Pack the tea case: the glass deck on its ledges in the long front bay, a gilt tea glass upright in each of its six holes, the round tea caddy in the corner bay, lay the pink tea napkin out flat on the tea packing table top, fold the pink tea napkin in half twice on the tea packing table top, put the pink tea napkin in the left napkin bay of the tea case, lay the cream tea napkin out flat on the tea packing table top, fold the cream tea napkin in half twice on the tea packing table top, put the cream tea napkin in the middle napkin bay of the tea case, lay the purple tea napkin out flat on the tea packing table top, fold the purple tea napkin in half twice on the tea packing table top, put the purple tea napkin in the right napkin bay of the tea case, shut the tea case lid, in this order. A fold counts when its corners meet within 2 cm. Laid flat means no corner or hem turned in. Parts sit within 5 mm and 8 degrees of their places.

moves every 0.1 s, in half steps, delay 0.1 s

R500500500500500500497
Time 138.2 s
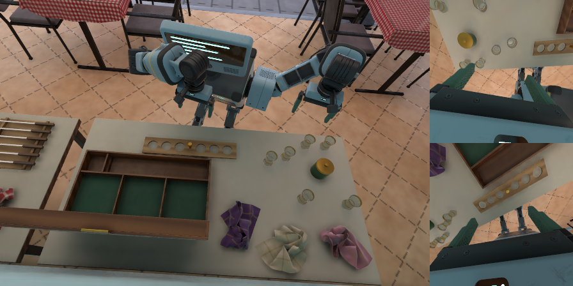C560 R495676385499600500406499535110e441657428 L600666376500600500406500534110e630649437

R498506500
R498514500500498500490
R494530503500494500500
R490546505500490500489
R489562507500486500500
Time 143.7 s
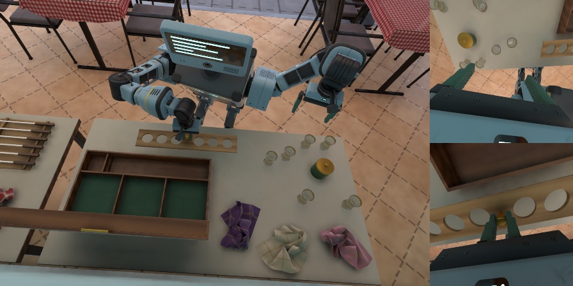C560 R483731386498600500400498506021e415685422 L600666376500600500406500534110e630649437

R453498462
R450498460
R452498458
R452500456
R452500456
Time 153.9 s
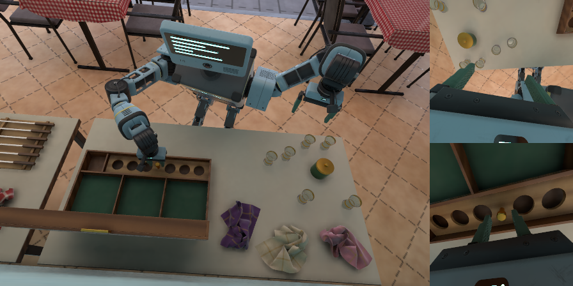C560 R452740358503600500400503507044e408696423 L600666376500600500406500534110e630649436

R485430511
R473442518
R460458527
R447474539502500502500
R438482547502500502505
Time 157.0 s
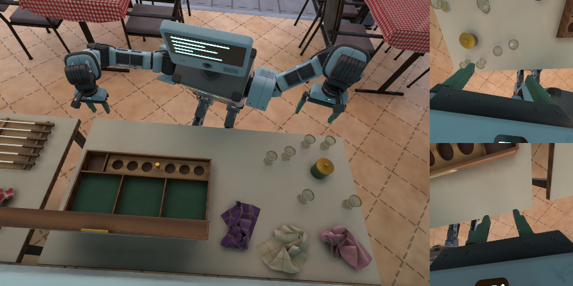C560 R389711408499600500400499506050e377690475 L604666375498600497404499529110e631650437

L557506489489482507500e526524518
L569510488489480509500e529530516
L579518487489478509500e533538515
L585524487489476509500e537544515
L589530484489474509500e537548513
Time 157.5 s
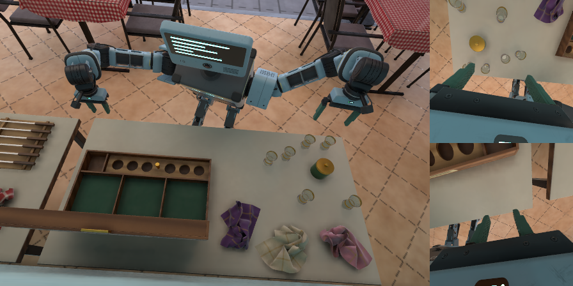C560 R389711408499600500400499506050e377691475 L626670372491598484401492509110e641661442

L591540482489472511500
L593550480491472511500
L592558478493472511500
L588566476493472511500e532564495
L582572473495474508500e529568487
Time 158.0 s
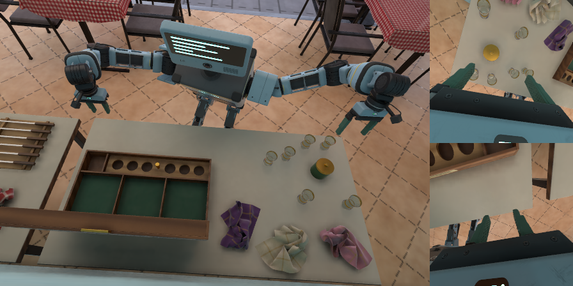C560 R389711408499600500400499506050e377691475 L651684366486595473403481483110e651678444

L575576465497476506500e525566482
L565582460499476506500e520566476
L555584457500478504500e514564471
L544582452500480502500e509558465
L534576449500484500500e505552461
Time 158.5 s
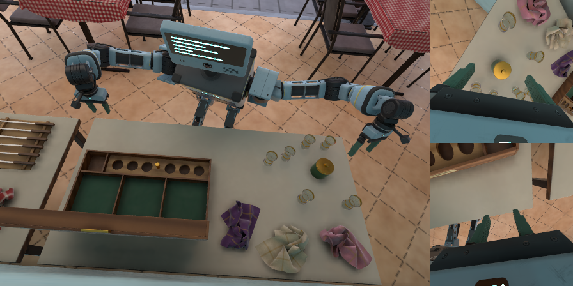C560 R389711408499600501400499506050e377691475 L668707356487594468410475464110e656695436

L525570444502486496500e500548454
L517562442501488494500e496540454
L511554439499490492500e494534450
L505542439499490490500e490528451
L499530440499492488500e488518453
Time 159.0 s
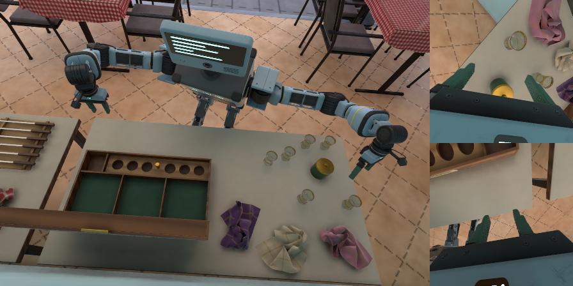C560 R390711408499600500400499506050e377690475 L672722341494594468413479455110e656705426

L497522444499494486500e486510455
L497512446499494486500
L496504450499494486500
L496496454497496484500
L497490460497496484500
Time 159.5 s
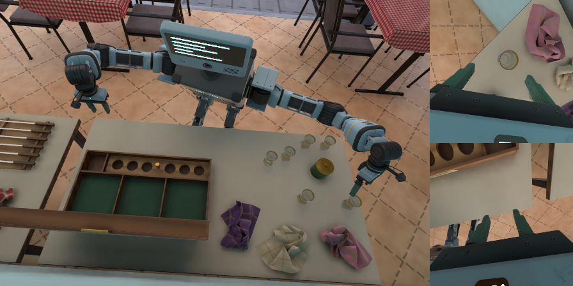C560 R389711408499600500400499506050e377691475 L672726326508594467414490450110e651707413

L497486464495496486500e486494473
L497486470495498488500e488492479
Re502498502 L498486476497498490500e491486487
L498488482497498492500
L501488486497498492500
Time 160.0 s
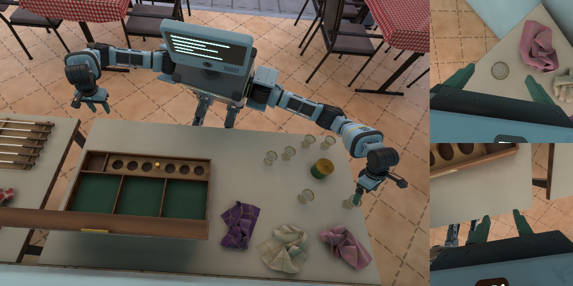C560 R390711408499600500400499506050e377690475 L671722318519592465415498448110e648706406

L499494490
hold
hold
hold
L500504500500500498496
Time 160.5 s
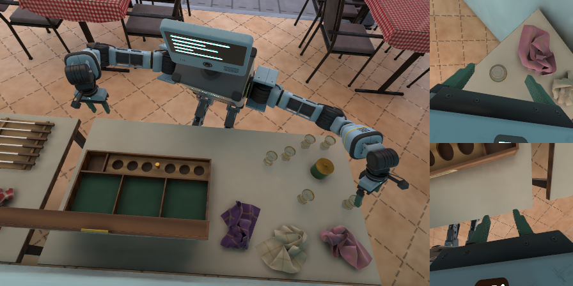C560 R389711408499600500400499506050e377690475 L671721316522591464415500447110e647705404

L500510500500500498486
L502522500
L502534500500500500485
L502542498
L502546498498500500494
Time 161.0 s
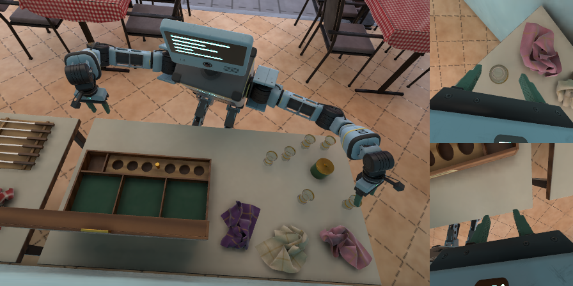C560 R389711408499600500400499506050e377690475 L671727316523590464415501447081e648706406

L502548500
L502548500
L502542500
L500536500
L500526500
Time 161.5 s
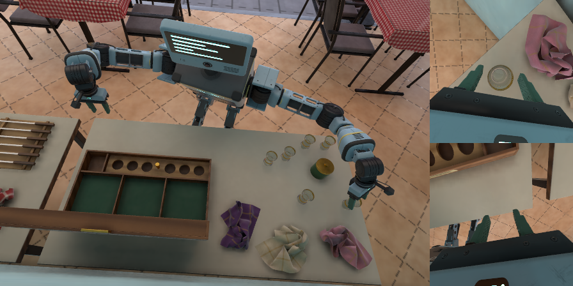C560 R389711408499600500400499506050e377690475 L672740316523590463415500447076e650708411

L500516500
hold
hold
hold
L500500500500500500497
hold
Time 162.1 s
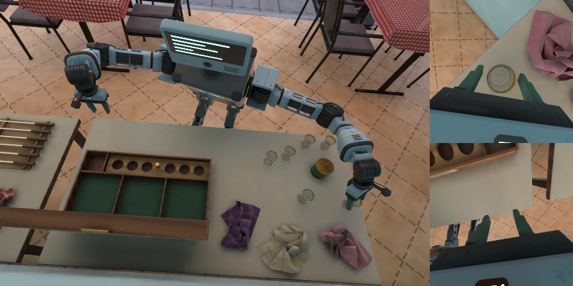C560 R389711408499600500400499506050e377690475 L672742316523590463415500447075e650708411

L500500500500500500497
hold
L500500500500500500497
hold
L500500500500500500497
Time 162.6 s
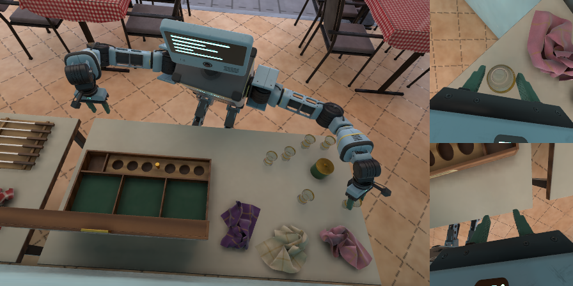C560 R389711408499600500400499506050e377690475 L672742316523590463415500447067e650708411

hold
L500500500500500500497
hold
L500500500500500500497
hold
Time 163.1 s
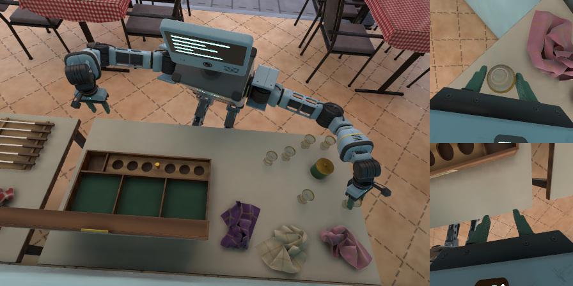C560 R389711408499600500400499506050e377690475 L672742316523590463415500447061e650708411

L500500500500500500497
hold
L500500500500500500497
hold
L500500500500500500497
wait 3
L500490500
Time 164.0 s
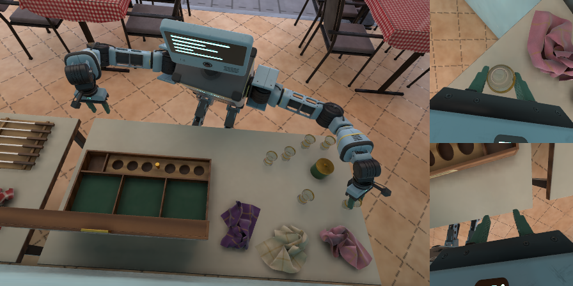C560 R389711408499600500400499506050e377690475 L672742316523590463415500447053e650708411

L500476498
L500452498
L500430500
L500414500
L498406500
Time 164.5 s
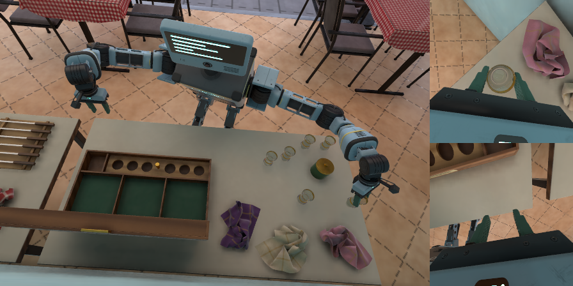C560 R389711408499600500400499506050e377690475 L672727316523590463415500447053e648707407

L484414503500502500500
L467432509500506500500
L441456513500514500500
L419478517500522500500
L405490518502526500500
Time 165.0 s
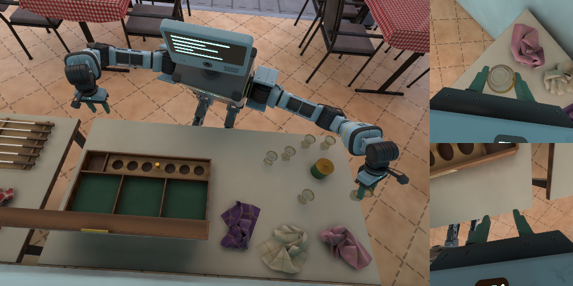C560 R389711408499600500400499506050e377690475 L662712318519590461411499454053e646704403

L399496519502526500500
L397502517500526500500
L397504519500528500500
L397502519500528502500
L399500521500526502500e496496498
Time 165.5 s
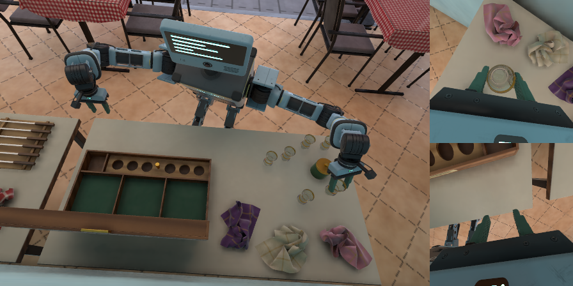C560 R389711408499600500400499506050e377690475 L632711323509590457402500480053e648706406

L398502523502528502500e494494495
L396502523502528502500e491496489
L394502523500528500500e489498483
L395502521500526500500e484494479
L397500521500526502500
